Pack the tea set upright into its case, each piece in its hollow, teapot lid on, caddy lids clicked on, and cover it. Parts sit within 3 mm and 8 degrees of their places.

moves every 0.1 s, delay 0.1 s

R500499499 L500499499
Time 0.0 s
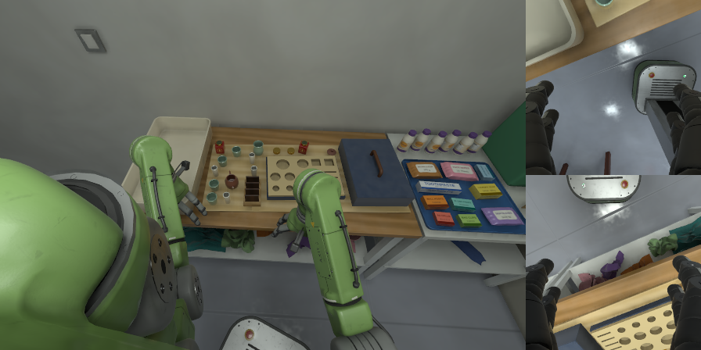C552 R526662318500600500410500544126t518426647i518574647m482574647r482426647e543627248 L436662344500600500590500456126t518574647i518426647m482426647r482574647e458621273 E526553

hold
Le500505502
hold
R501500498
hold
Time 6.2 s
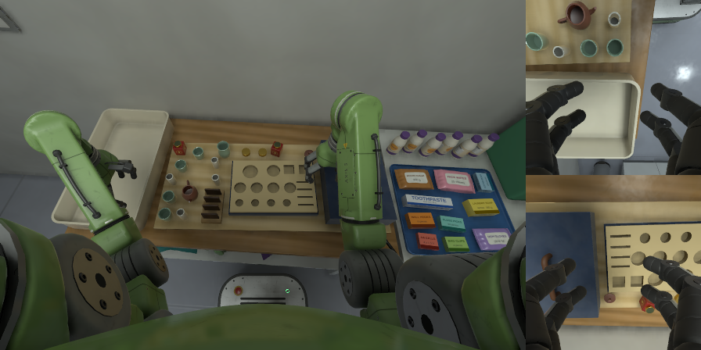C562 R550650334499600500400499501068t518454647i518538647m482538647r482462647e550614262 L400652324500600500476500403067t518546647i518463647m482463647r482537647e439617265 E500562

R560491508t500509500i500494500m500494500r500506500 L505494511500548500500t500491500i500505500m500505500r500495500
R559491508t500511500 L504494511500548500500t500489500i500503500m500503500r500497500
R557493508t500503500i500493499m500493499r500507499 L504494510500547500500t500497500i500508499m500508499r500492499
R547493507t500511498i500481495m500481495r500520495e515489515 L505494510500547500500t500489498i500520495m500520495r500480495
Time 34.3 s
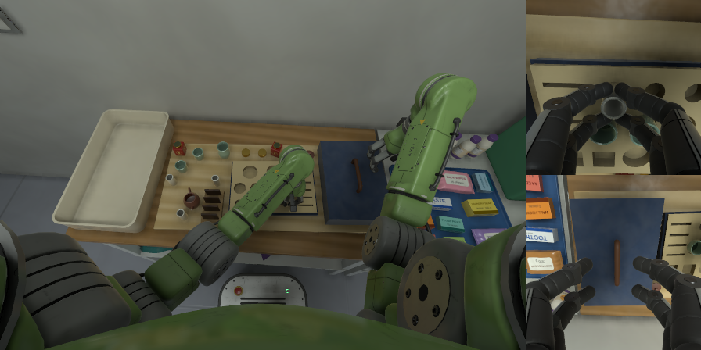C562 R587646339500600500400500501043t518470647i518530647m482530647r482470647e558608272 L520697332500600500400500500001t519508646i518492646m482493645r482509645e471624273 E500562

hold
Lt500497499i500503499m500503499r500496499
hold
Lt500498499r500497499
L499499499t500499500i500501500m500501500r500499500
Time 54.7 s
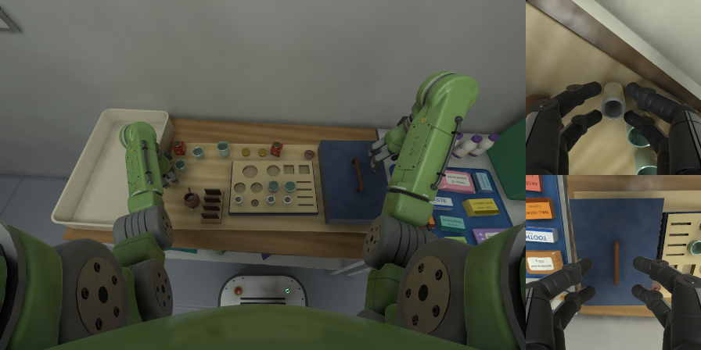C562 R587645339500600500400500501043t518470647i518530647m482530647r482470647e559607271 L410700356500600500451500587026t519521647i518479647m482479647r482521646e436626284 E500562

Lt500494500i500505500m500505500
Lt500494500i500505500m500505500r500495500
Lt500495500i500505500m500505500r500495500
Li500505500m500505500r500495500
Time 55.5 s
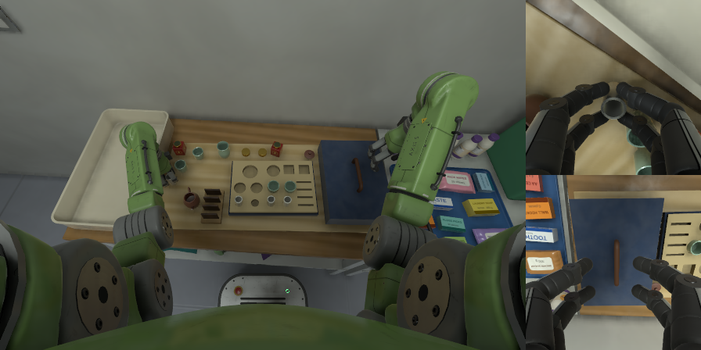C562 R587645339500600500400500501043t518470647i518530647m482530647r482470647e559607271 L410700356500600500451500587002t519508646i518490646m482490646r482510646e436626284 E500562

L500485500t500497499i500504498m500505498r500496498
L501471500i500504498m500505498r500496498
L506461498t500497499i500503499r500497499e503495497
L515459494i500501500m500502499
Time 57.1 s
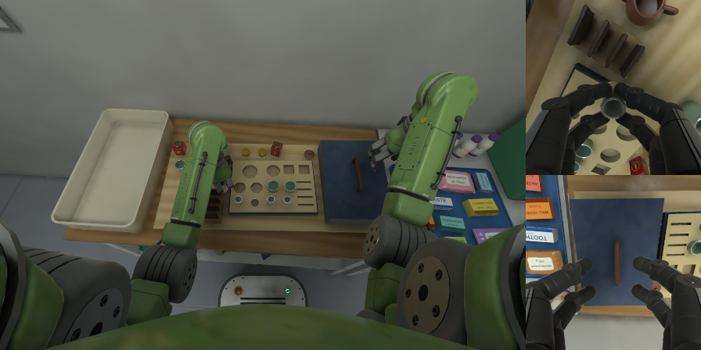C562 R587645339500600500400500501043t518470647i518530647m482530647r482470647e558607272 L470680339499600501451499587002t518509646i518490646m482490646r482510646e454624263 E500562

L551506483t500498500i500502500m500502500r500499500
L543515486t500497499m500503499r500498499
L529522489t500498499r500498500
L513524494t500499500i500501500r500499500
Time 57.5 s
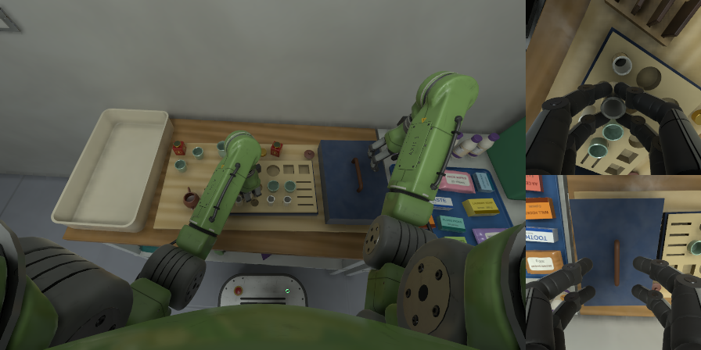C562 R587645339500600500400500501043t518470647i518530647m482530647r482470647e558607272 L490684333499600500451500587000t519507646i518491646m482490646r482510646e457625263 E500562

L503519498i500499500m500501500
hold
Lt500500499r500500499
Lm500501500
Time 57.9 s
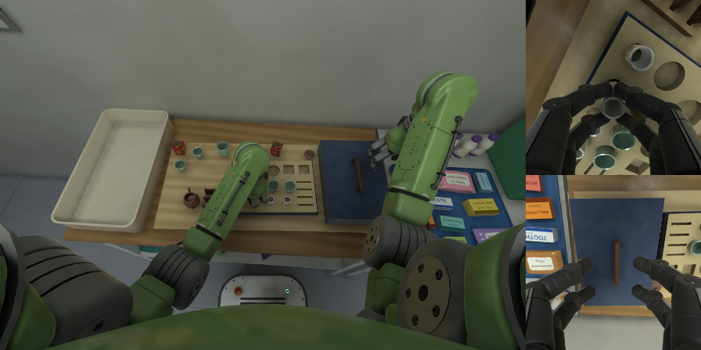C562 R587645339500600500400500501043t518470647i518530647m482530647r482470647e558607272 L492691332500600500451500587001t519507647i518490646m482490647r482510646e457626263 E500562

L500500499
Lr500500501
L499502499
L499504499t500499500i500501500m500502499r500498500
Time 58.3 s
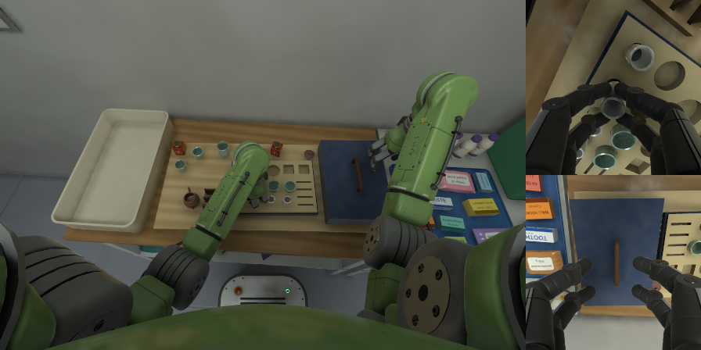C562 R587645339500600500400500501043t518470647i518530647m482530647r482470647e558607272 L492691332500600500451500587002t519508646i518490646m482490647r482511647e457626263 E500562

L499507499
L499510499m500501499r500499499
L499512499
L499510499t499500500
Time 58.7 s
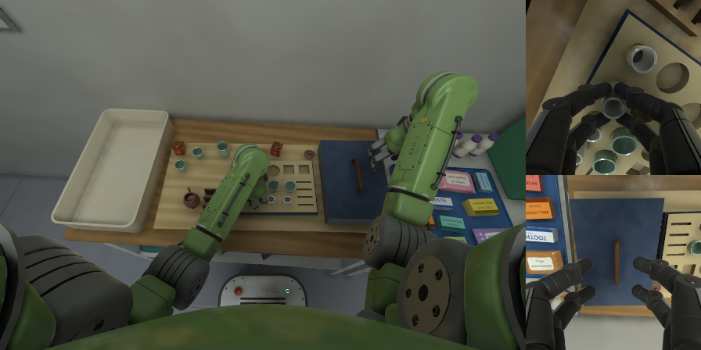C562 R587645339500600500400500501043t518470647i518530647m482530647r482470647e558607272 L492694332500600500451500587001t519508646i518491646m482490646r482510646e457627263 E500562

Li500499500
hold
hold
Lm500501500r500501500
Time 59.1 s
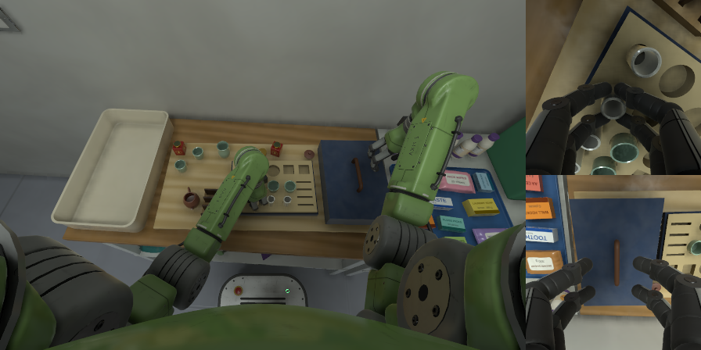C562 R587645339500600500400500501043t518470647i518530647m482530647r482470647e558607272 L492696332500600500451500587002t518508646i518490646m482490646r482510646e457628263 E500562

L500499499m500501500r500501500
L500498499t500501500m500499500
L499498499t500502500i500499500m500498500r500501500
L499497499t500502500i500498500m500497500r500502500
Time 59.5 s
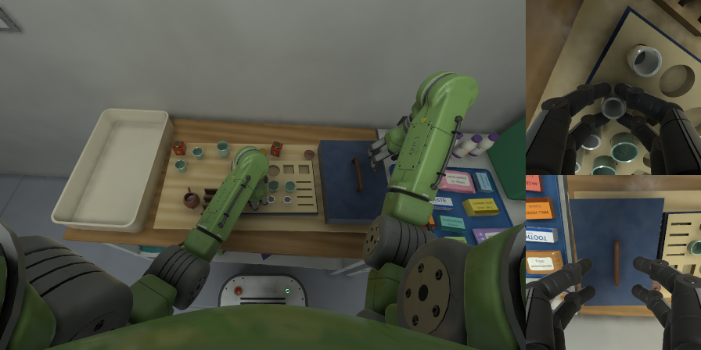C562 R587645339500600500400500501043t518470647i518530647m482530647r482470647e558607272 L491696332500600500451500587004t518509646i518489646m482489646r482511646e457628263 E500562

L499495500t500503500i500497500m500497500r500503500
L500487500t500507500i500494500m500494500r500506500
L500479499t500508500i500493500m500494500r500507500
L500476499m500495500r500505500
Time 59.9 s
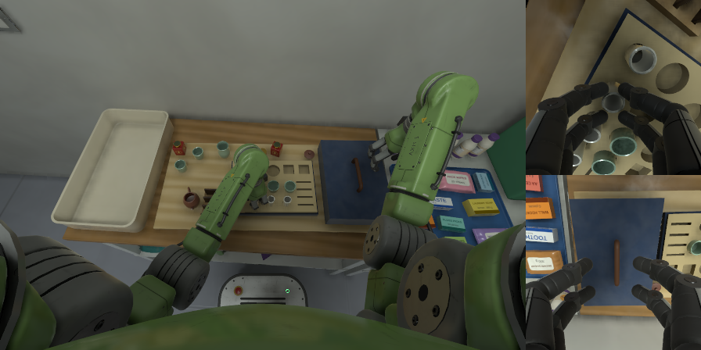C562 R587645339500600500400500501043t518470647i518530647m482530647r482470647e558607272 L492691332500600500451500587015t518515646i518485646m482484646r482516646e457626262 E500562

L499479499
L499487499
Lt500501500m500499500
hold
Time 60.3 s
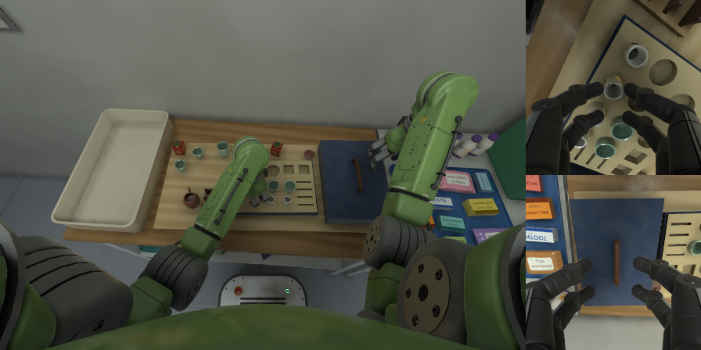C562 R587645339500600500400500501043t518470647i518530647m482530647r482470647e558607272 L492685332500600500451500587021t518518646i518481646m482481646r482519646e457624263 E500562

hold
L484500494499503500500t500496500i500504500m500504500r500496500
L469501489500507500500e488507484
L462502486500512500500
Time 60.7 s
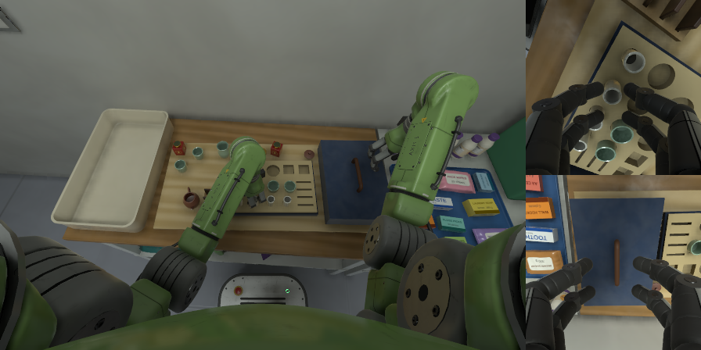C562 R587645339500600500400500501043t518470647i518530647m482530647r482470647e558606271 L485685330500600500455501589016t518516646i518484646m482483646r482516646e454625259 E500562

L461503486500517500500t500497499i500504499m500504499r500496499
L460503486500519500500t500499500i500501500m500501500r500499500
L460503486500519501500t500498499i500504499m500504499r500497499
L460503486500519501500t500497499i500505498m500506498r500495498
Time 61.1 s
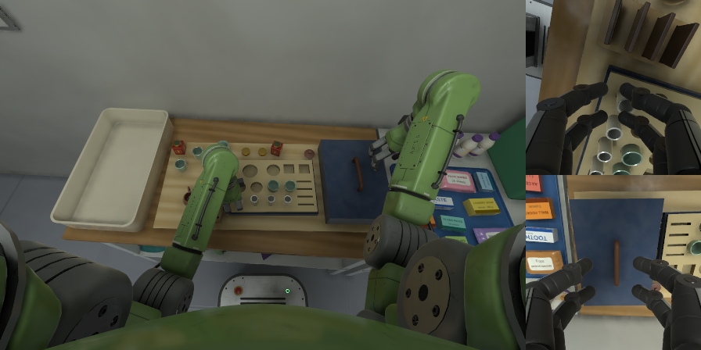C562 R587644339500600500400500501043t518470647i518530647m482530647r482470647e559606272 L469686325501600500479501598011t518514646i518486646m482486646r482514646e450627250 E500562

L461502487500518501500t500501501i500499501m500499501r500501501
L464502487500513501500
L468502488500509501500t500502501
L481502493
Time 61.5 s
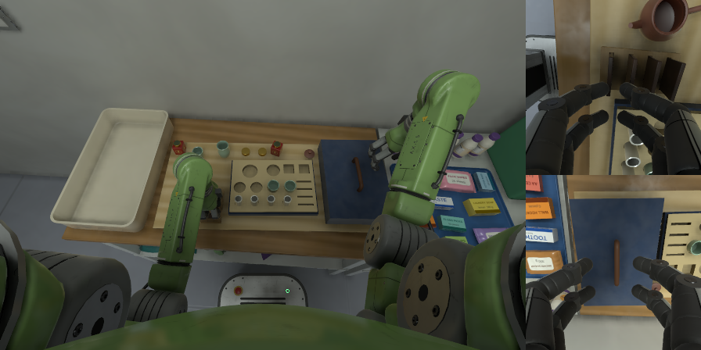C562 R587644339500600500400500501043t518470647i518530647m482530647r482470647e559606272 L454687320500600500499500600012t518514647i518486647m482486647r482514646e449628243 E500562

L493501497
hold
hold
L500509499500501500500
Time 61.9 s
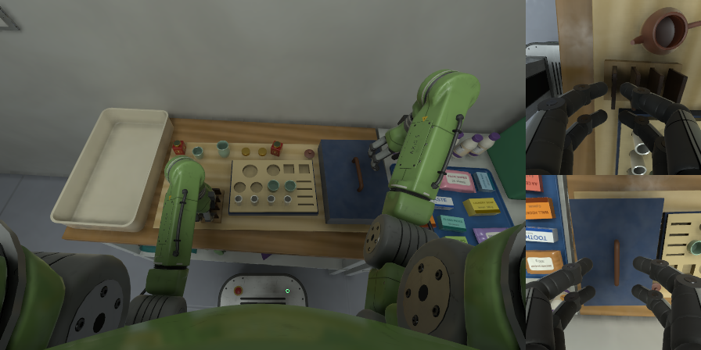C562 R587644339500600500400500501043t518470647i518530647m482530647r482470647e559606272 L453687319500600499500501600012t518514646i518486647m482486647r482514647e449628242 E500562

L499518498500502500500
L498520498
L499515499
L500508499
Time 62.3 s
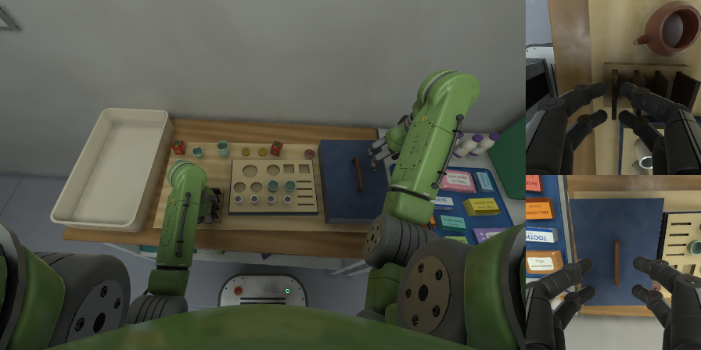C562 R587644339500600500400500501043t518470647i518530647m482530647r482470647e559606272 L452695319500600499502501600012t518514646i518486647m482486647r482514647e449630242 E500562

L500502499501501500500
hold
L500499499
hold
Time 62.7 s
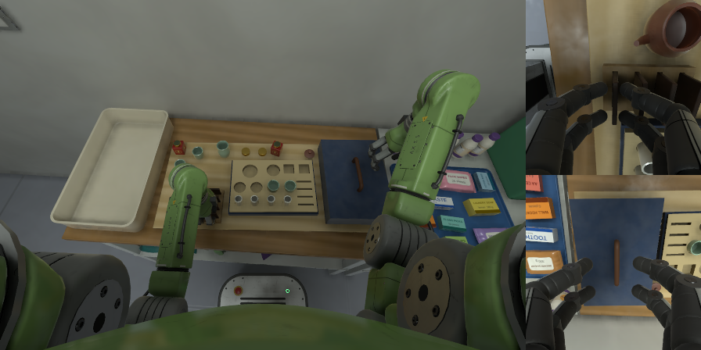C562 R587644339500600500400500501043t518470647i518530647m482530647r482470647e559606272 L452695319500600500503500600012t518514646i518486647m482486647r482514647e449630242 E500562

hold
Lt500495500i500505500m500506500r500495500
hold
Lt500495500i500506500m500506500r500495500
Lt500495500i500506500m500506500r500495500
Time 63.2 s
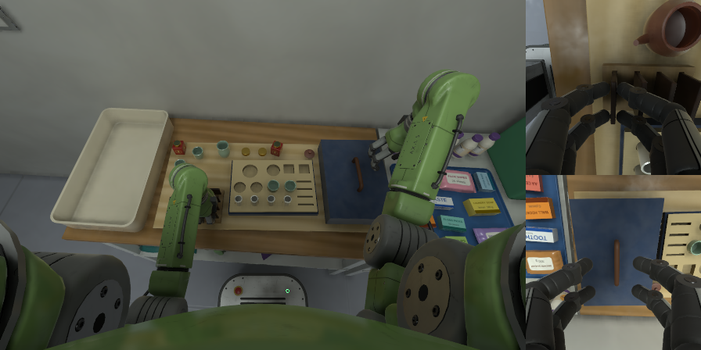C562 R587644339500600500400500501043t518470647i518530647m482530647r482470647e559606272 L452695319500600500503500600004t518510647i518490647m482490647r482511647e449630242 E500562

Lt500499500i500502499m500502499r500499499
Lt500496498i500507497m500507497r500493497
Lt500494497i500509495m500510495r500491496
Lt500494497m500509496
L500498500
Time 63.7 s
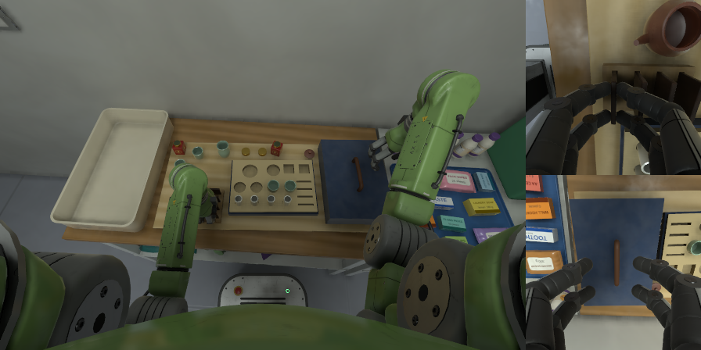C562 R587644339500600500400500501043t518470647i518530647m482530647r482470647e559606272 L452695319500600500503500600002t518509647i518491647m482492647r482510646e449630242 E500562

L500495501
L500485501i500508497
L499472500
L506463501
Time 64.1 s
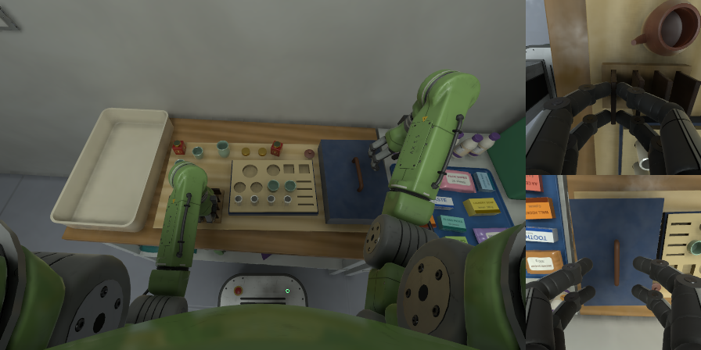C562 R587644339500600500400500501043t518470647i518530647m482530647r482470647e559606272 L453691319500600500503500600002t518509646i518491646m482492647r482509646e449629242 E500562

L518462502
L533471504
L547484506
L555495506499499500500
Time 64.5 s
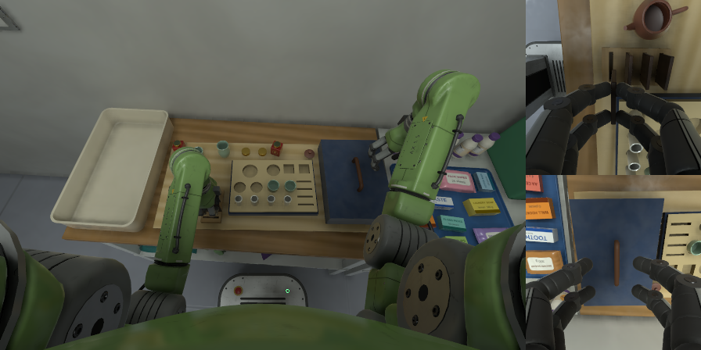C562 R587644339500600500400500501043t518470647i518530647m482530647r482470647e559606272 L462678321499600500503500600002t518509646i518491647m482492647r482509646e449625246 E500562

L557499506
L557500506
L558499506
L558499506
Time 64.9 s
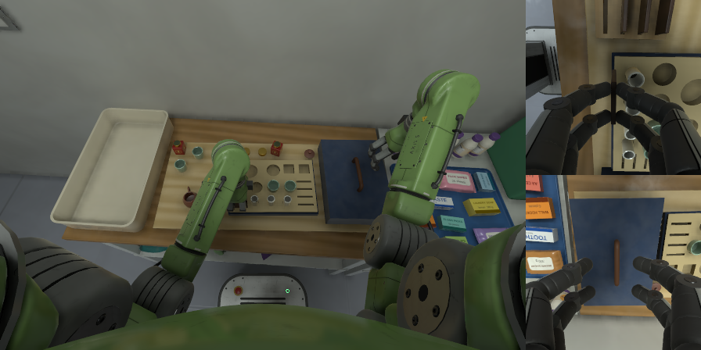C562 R587644339500600500400500501043t518470647i518530647m482530647r482470647e558606272 L486677324498600499502501600002t518509646i518491647m482492647r482509646e454623256 E500562

L557499505
L557499506500499499500
L557498506
L557499507
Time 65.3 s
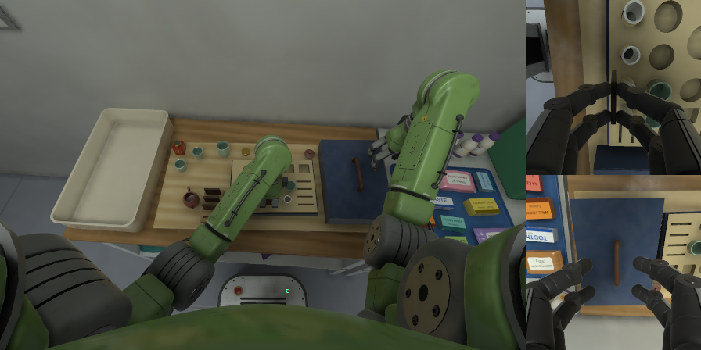C562 R587644339500600500400500501043t518470647i518530647m482530647r482470647e558606272 L510677326498600499501501600002t518509646i518491647m482492647r482509646e465620267 E500562

L557500507
L553506506
L545514504
L531521502
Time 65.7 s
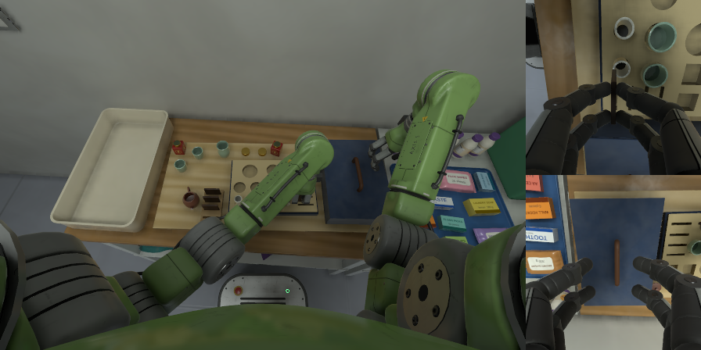C562 R587644339500600500400500501043t518470647i518530647m482530647r482470647e558606272 L532679329498600499501501600002t518509646i518491647m482492647r482509646e479617276 E500562

L514523501
L502518500
L498509500
hold
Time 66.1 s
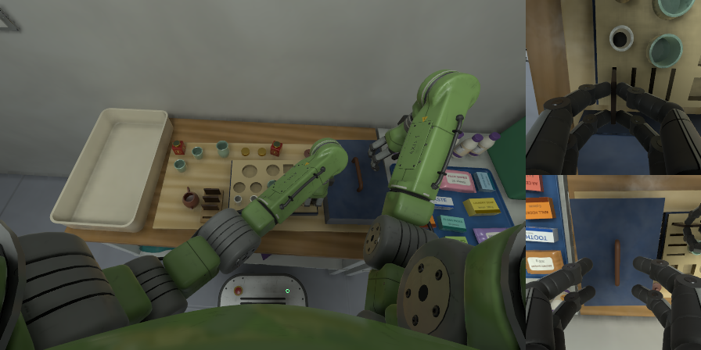C562 R586644339500600500400500501043t518470647i518530647m482530647r482470647e558606271 L538687330499600499501501600002t518509646i518491647m482492647r482509646e482618278 E500562

L499500499501500499500
hold
hold
L500501500
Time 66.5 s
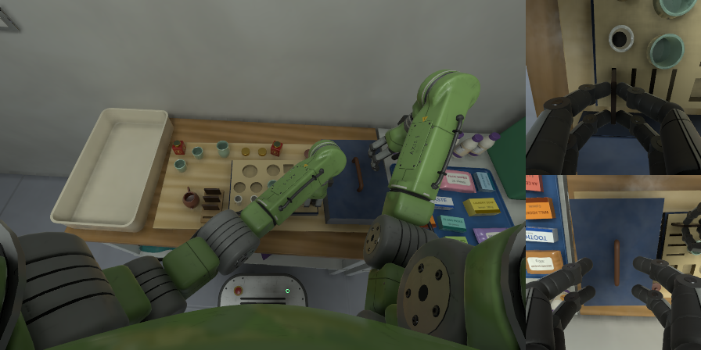C562 R587644339500600500400500501043t518470647i518530647m482530647r482470647e558606272 L538687330499600500501500600002t518509646i518491647m482492647r482509646e482618277 E500562

L500503499
L500506499500501501500
L499509499
L499512499500500500500
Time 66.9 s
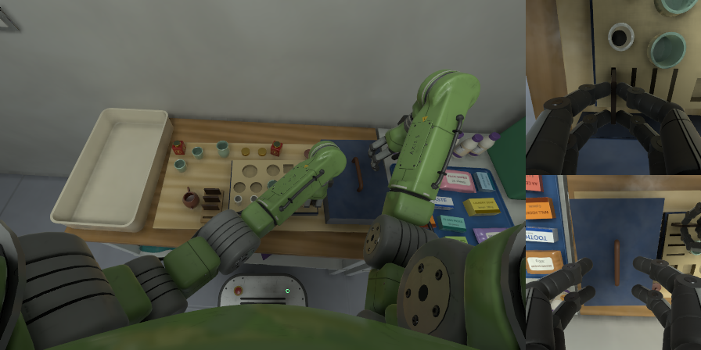C562 R587644339500600500400500501043t518470647i518530647m482530647r482470647e558606272 L538689330498600500502500600002t518509646i518491647m482492647r482510646e483619278 E500562

L499512499
L499507499
hold
hold
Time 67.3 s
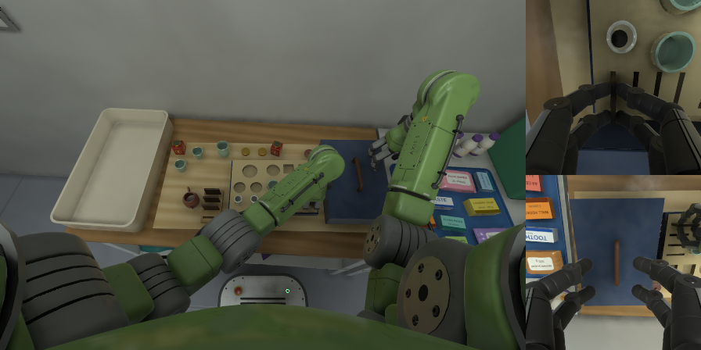C562 R587644339500600500400500501043t518470647i518530647m482530647r482470647e558606272 L538693330499600500502500600002t518509646i518491647m482492647r482509646e483619278 E500562

hold
Lt500497499i500504499m500504499r500496499
L500500499t500501500i500501500m500501500r500499500
L500499499i500499500m500499500r500501500
Lt500502500i500498500m500498500r500502500
L499498499t500502500i500498500r500502500
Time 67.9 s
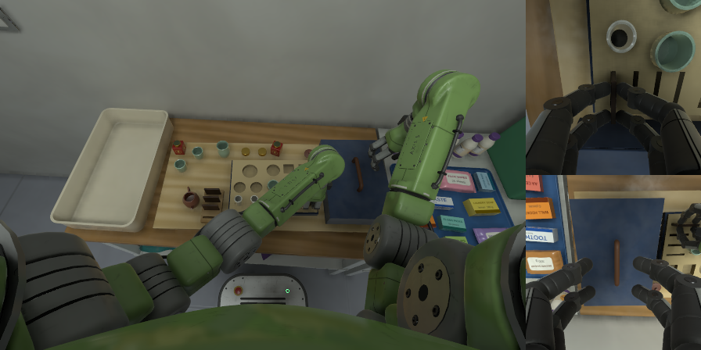C562 R587644339500600500400500501043t518470647i518530647m482530647r482470647e558606272 L538693330499600500501501600005t518510647i518490647m482490647r482511647e483619278 E500562

L498495499t500503500i500497500m500497500r500503500
L496485499i500497500m500496500
L491477499t500502500
L475481498
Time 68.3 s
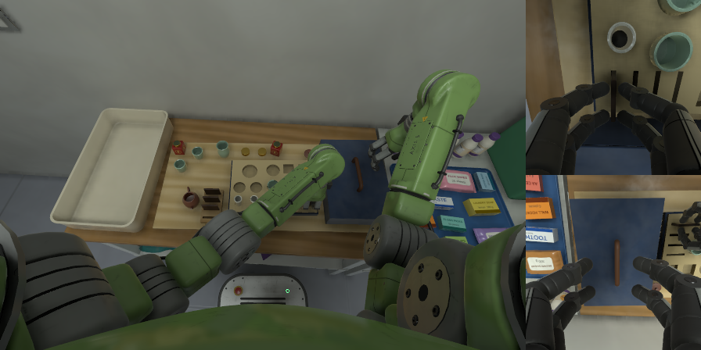C562 R587644339500600500400500501043t518470647i518530647m482530647r482470647e558606272 L538689330499600500502500600010t518513647i518487647m482487647r482513647e481619277 E500562

L458489497t500501500r500501500
L448496497499500500500
L445500497
L445502497
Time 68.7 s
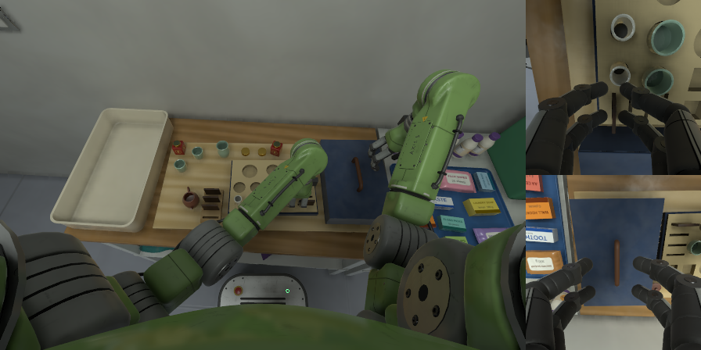C562 R587644339500600500400500501043t518470647i518530647m482530647r482470647e558606272 L518685329500600499501501600012t518514647i518486647m482486647r482514647e468622270 E500562

L445502497
L445502497
L445503497
L444503497500499500500
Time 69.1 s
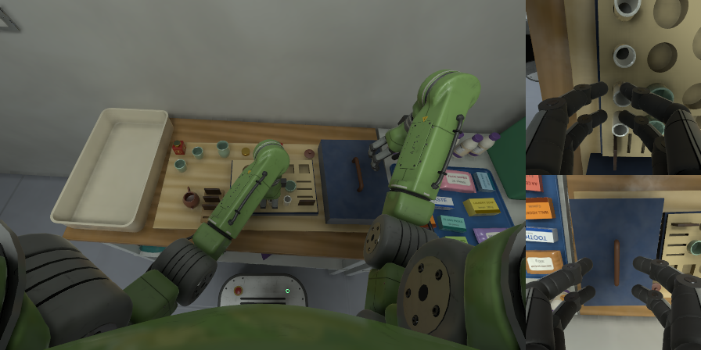C562 R587644339500600500400500501043t518470647i518530647m482530647r482470647e558606272 L498686328500600499501501600012t518514647i518486647m482486647r482514647e457625261 E500562

L445502497
L445502497
L446502498
L446502497
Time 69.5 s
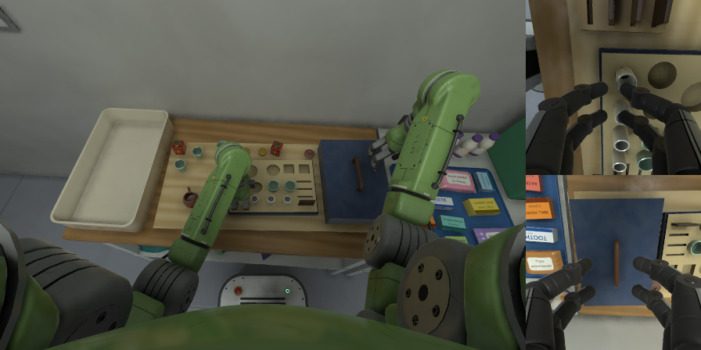C562 R587644339500600500400500501043t518470647i518530647m482530647r482470647e559606272 L476687328501600499501501600012t518514647i518486647m482486647r482514647e451626254 E500562

L448501497
L455501497
L466501498
L481501499
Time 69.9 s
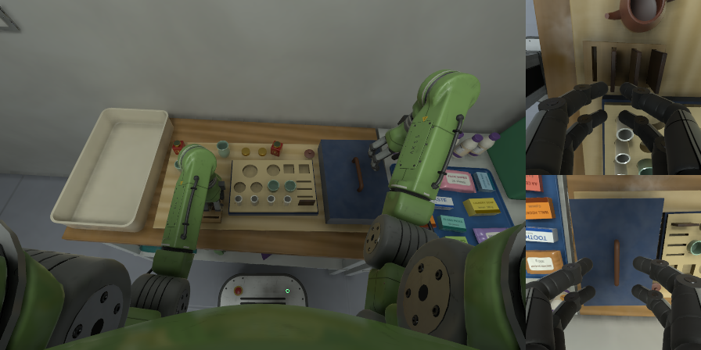C562 R587644339500600500400500501043t518470647i518530647m482530647r482470647e559606272 L454687327501600499500501600012t518514647i518486647m482486647r482514647e450627250 E500562

L493501499
hold
hold
L500509498500501500500
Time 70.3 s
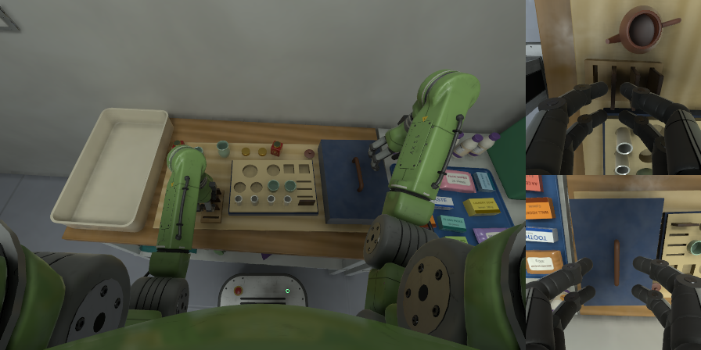C562 R587644339500600500400500501043t518470647i518530647m482530647r482470647e559606272 L453688327500600499501501600012t518514647i518486647m482486647r482514647e450627250 E500562

L499518498501502500500
L499519498
L500514499
L500508499
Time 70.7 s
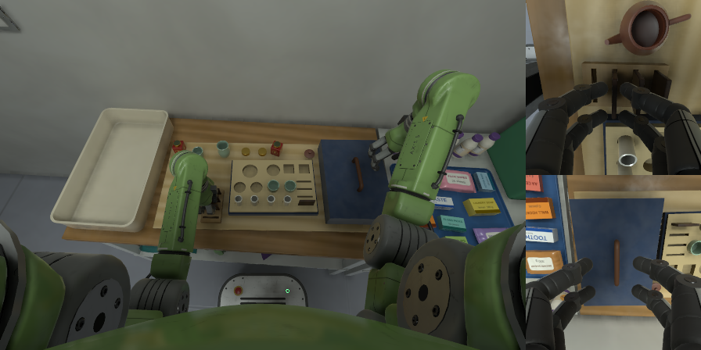C562 R587644339500600500400500501043t518470647i518530647m482530647r482470647e559606272 L453695327500600500502500600012t518514647i518486647m482486647r482514647e450629249 E500562

L500502499500500501500
hold
hold
Lt500497500i500504500m500504499r500496500
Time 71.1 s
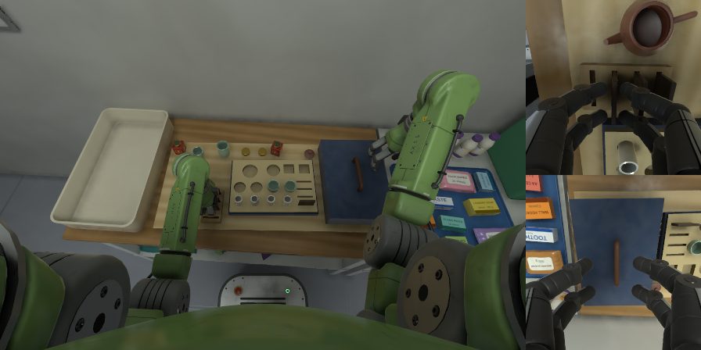C562 R587644339500600500400500501043t518470647i518530647m482530647r482470647e559606272 L453695327499600500502500600012t518514647i518486647m482486647r482514647e450629249 E500562

Lt500495500i500506500m500507500r500494500
Lt500495500
Lt500495500i500506500m500506500r500494500
Lt500499500i500503499m500503499r500497499
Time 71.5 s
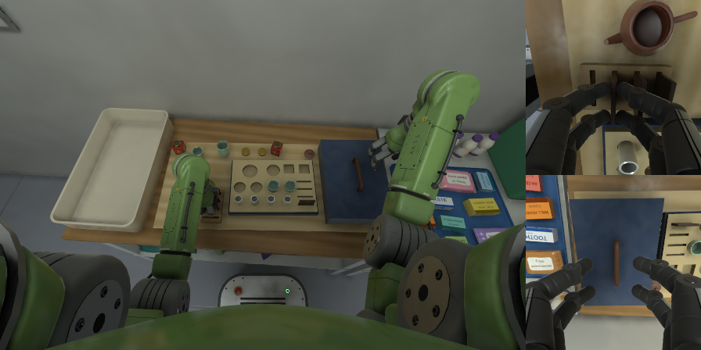C562 R587644339500600500400500501043t518470647i518530647m482530647r482470647e559606272 L453695327499600500502500600004t518510647i518490647m482490648r482510647e450629249 E500562

Lt500496498i500508496m500508496r500492496
Lt500494497i500510495m500510495r500490495
L499497500i500509496r500491496
L499492501m500508496
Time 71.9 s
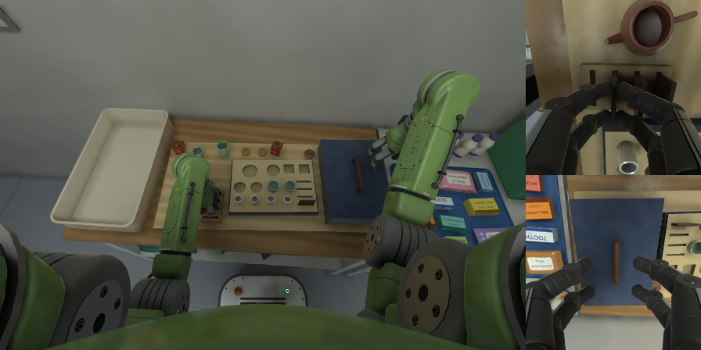C562 R587644339500600500400500501043t518470647i518530647m482530647r482470647e559606272 L453695327499600500502500600002t518510647i518492647m482492647r482509647e450629250 E500562

L499479500
L501467500
L512462501
L525465503
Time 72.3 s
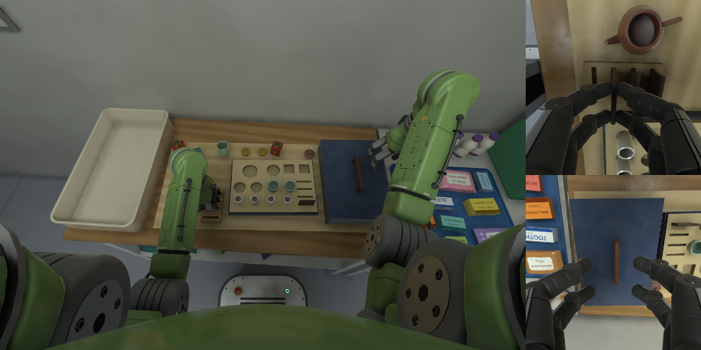C562 R587644339500600500400500501043t518470647i518530647m482530647r482470647e559606272 L453685327499600500502500600002t518510647i518492647m482491647r482509647e450626250 E500562

L540477505
L551489506
L557497506
L558499506500499499500
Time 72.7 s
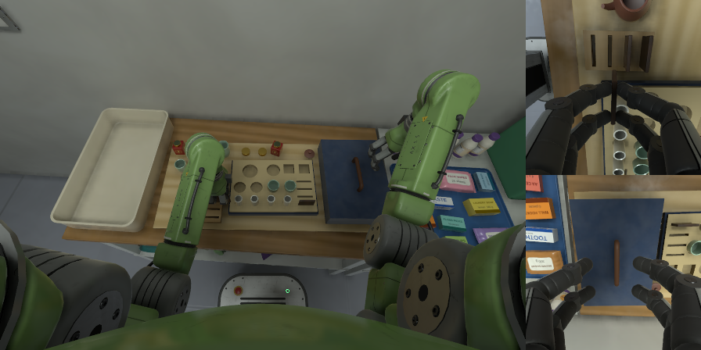C562 R587644339500600500400500501043t518470647i518530647m482530647r482470647e559606272 L471677329499600500502500600002t518510647i518492647m482491646r482509647e452622256 E500562

L558500506
L558500506
L558499506
L559498507
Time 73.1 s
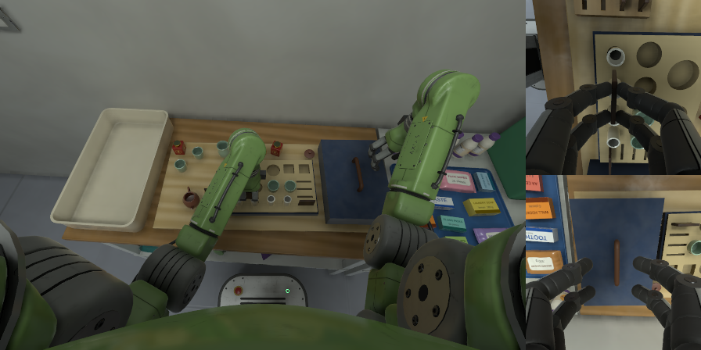C562 R587644339500600500400500501043t518470647i518530647m482530647r482470647e558606272 L495678332498600500501500600002t518510647i518492647m482491646r482509647e460620266 E500562

L558498507
L557499507
L557500506
L556501506501499498500
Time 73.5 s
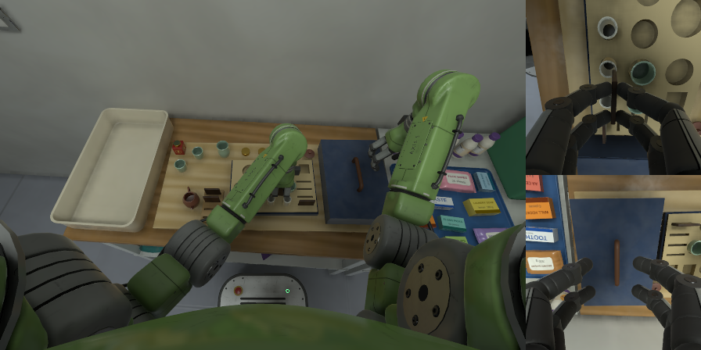C562 R587644339500600500400500501043t518470647i518530647m482530647r482470647e558606272 L519677335498600499502501600002t518510647i518492647m482491646r482509647e473616276 E500562

L549509505
L539518504
L522523502
L507522501
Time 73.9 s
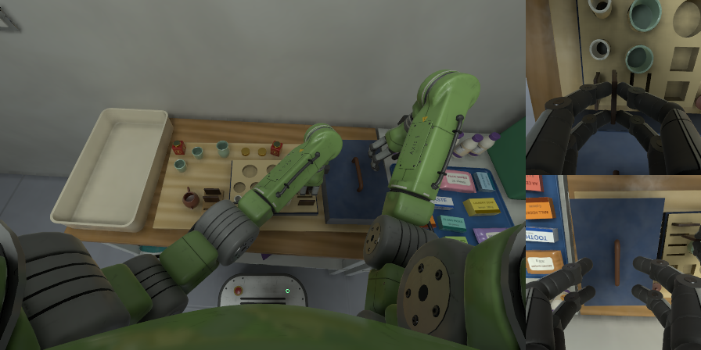C562 R587644339500600500400500501043t518470647i518530647m482530647r482470647e558606272 L537683337499600499501501600002t518510647i518492647m482491646r482509647e484614283 E500562

L500514499
hold
L499500499
L499500499500500500500
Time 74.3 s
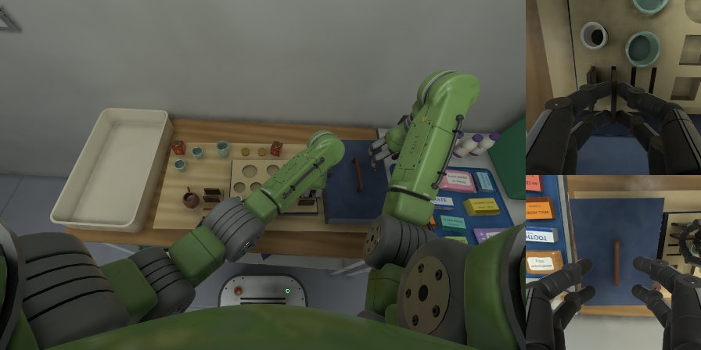C562 R587644339500600500400500501043t518470647i518530647m482530647r482470647e558606271 L538687337500600500501500600002t518510647i518492647m482491646r482509647e484615283 E500562

hold
hold
L498500499500500501500
L498500498500500502500
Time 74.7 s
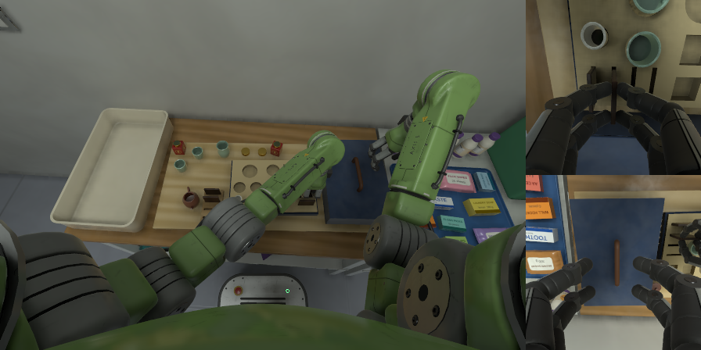C562 R587644339500600500400500501043t518470647i518530647m482530647r482470647e558606272 L538688337500600500501500600002t518510647i518492647m482491646r482509647e484615283 E500562

L499501498
L500502499
L499505500
L499508500
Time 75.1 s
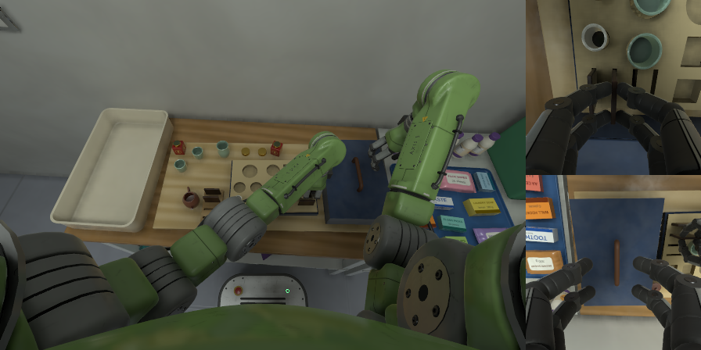C562 R587644339500600500400500501043t518470647i518530647m482530647r482470647e558606272 L538689337498600500501500600002t518510647i518492647m482491646r482509647e485615283 E500562

L499511499
L498511498
L499507499501500500500
L499502499
